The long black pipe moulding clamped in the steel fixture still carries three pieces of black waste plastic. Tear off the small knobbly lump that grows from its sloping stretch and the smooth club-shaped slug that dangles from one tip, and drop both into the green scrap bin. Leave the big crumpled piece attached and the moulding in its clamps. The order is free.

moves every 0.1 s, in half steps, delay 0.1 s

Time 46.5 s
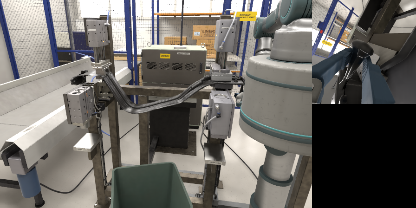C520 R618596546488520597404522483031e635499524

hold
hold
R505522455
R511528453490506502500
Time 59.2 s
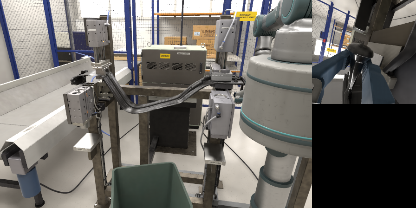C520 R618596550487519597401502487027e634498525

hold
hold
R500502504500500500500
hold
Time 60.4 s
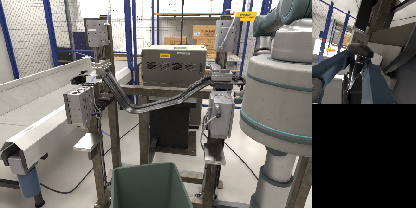C520 R618596550488520597401503487027e633497525

hold
hold
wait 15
R499540503
R499552503
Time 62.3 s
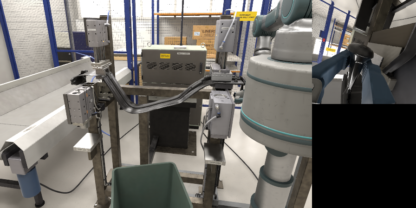C520 R618596550488520597401504487027e633498525

R499556503
R500502504500500500500
hold
hold
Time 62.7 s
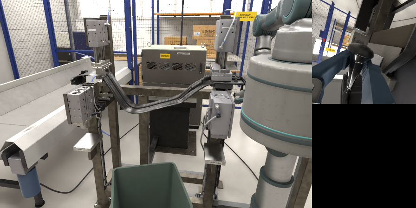C520 R618597550489521597401504488027e632497525

hold
R500502504
R499500503
R495496503500496500500
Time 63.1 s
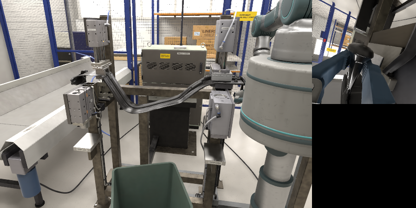C520 R618596550489521597401504488027e632497525

R492492502500494500500
R489488501503492501500
R487484500503490501500
R484480499500490500500
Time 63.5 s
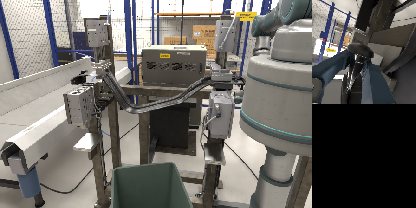C520 R617595551486519597401503485027e633497525

R487486495499492498500
R491488495
R493492494499496498500
hold
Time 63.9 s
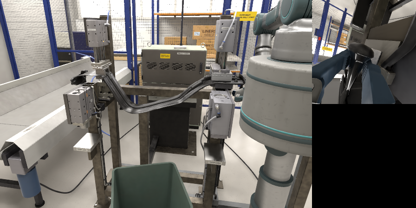C520 R615593550483520596402503482027e634494525

hold
R499498498
hold
R504498498502502499500
R511498495502506499500
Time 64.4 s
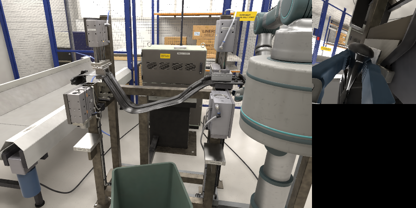C520 R615593550482520596402504481027e634494525

R519498493500508500500
R521498492500508500500
R520498495500508500500
R520500495500508500500
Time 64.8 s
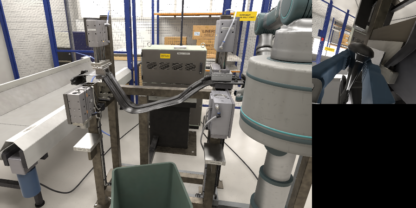C520 R619593550488520597401504487027e635495525

R520500495500508500500
R519500493500508500500
R514502493497508499500
R513506494494506496500
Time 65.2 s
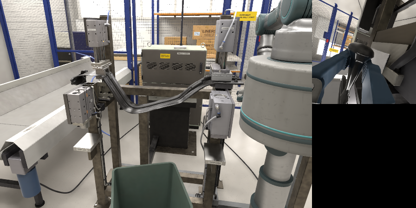C520 R623594549493521598400504492027e636495525

R510512493488504497500
R514520491480504496500
R518524487476506496500
R520526482471508494500
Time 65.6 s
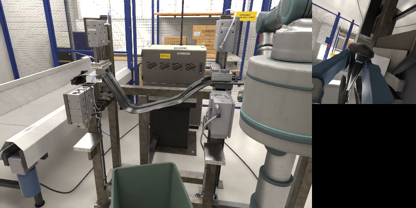C520 R627599547498535594400505496026e637492525

R519528475469508495500
R519526471469508495500
R520524468470508497500
R518520467470508497500
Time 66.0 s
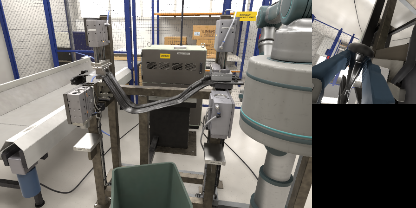C520 R631605541504555583400507500026e637485526

R515520462470506497500
R513518458470506497500
R513516456470506497500
R510512455469506499500
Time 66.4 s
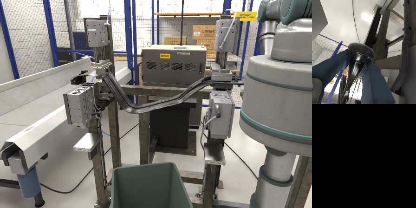C520 R633609534508570571400509502026e637478526

R505510451469504499500
R505506449471502499500
R504504447471502499500
R501500446469502499500
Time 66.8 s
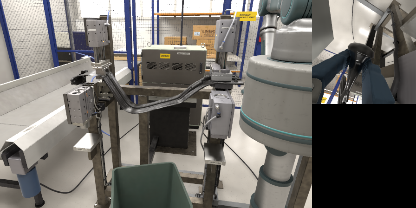C520 R635611522510585552401510502026e636471525

R501496446470500501500
R498492445471498500500
R501488446471498500500
R498484445471496500500
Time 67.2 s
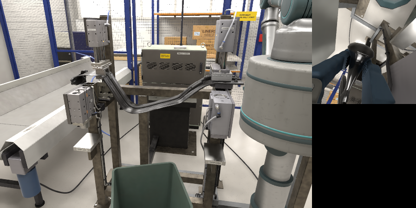C520 R634610513509593535400509500026e636462524

R497480446472492502500
R497476446474490501500
R497474448474488501500
R497472451475486503500
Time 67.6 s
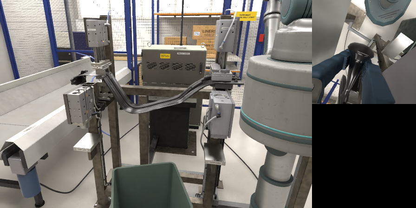C520 R634606502506598517401507491026e637453522

R496470455478484504500
R498468459479482503500
R498468463482480504500
R499468470485478505500
